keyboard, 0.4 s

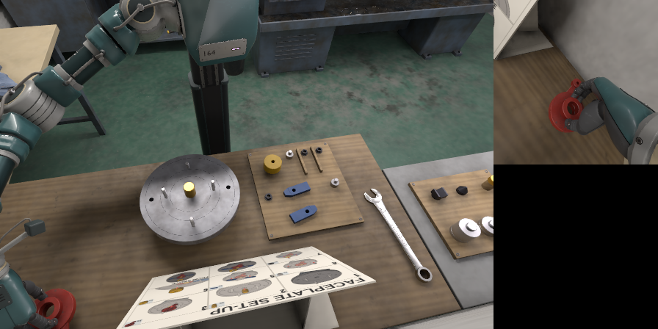R -412 674 91, 0 100 0, 52 0 -85, 43, tips 15 16 124, 24 75 126, 6 73 125, -10 43 56, -22 42 51. Base. Camera 734, 2 82 58, 100 -2 0

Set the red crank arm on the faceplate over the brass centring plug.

> d3 r3 w2 x14 B -25 62 0.1
